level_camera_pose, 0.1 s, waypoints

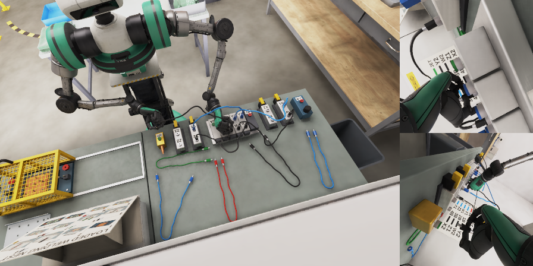R -305 865 474, 25 16 -96, 97 0 25, 1, tips 18 34 106, 19 57 107, 7 45 63, -10 43 56, -22 42 51. L 92 914 479, 87 30 -40, 43 -3 90, 2, tips 17 -35 106, 19 -58 109, 7 -45 63, -11 -43 56, -22 -42 50. Base. Camera 992, -8 89 45, 100 9 0
R424716368525516404597500525001t500500500i500500500m500500500r500500500l500500500 L523729370587530460543497590002t500500500i500500500m500500500r500500500l500500500 B500500500

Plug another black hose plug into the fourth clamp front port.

R424716369524516404597500525000t502515493i503486492r501500500l501499501 L523728370587530460543497590000t502485491i503516489m500500499l501501501
